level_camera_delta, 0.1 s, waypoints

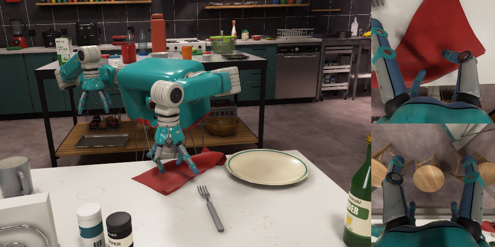R -376 325 1242, 0 100 0, 78 0 -62, 126, tips 0 -73 123, 72 0 123, 0 72 123, -72 0 123. L -55 397 834, 0 100 1, -67 0 -74, 50, tips 0 32 123, 96 0 108, 0 -31 123, -92 0 112. Camera 426, -1 31 95, 100 3 0

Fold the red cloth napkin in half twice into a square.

R500500500500500499500 L500511501500501500501t500500500i500500500m500499501r497500497
